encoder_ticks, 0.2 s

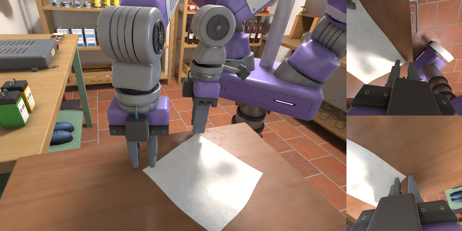R joints -2 60 2 57 -21 66 -16, 604 -151 856, -2 4 -100, 47 -88 -4, 22. L joints -32 55 4 89 -29 50 -6, 442 -102 856, 4 2 -100, -88 -47 -5, 22. Torso joints 169. Camera 835 11 1137, -76 -35 -54, -45 89 6
2030,2734,2068,2694,1808,2803,1863,22,1688,2678,2091,3061,1715,2617,1975,22,169

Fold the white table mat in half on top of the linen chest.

2036,2748,2065,2699,1806,2782,1863,22,1689,2697,2084,3064,1708,2594,1981,22,169
